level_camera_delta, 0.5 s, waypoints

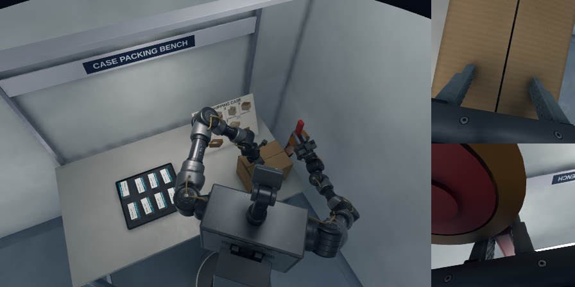R 468 1307 945, -45 -37 81, -89 9 -45, 22. L 272 1435 835, 39 90 19, 45 0 -89, 77. Base. Camera 1649, 1 83 55, 100 -2 0

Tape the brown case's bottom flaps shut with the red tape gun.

R496514500500500500478 L499512500500500501501 B500500500
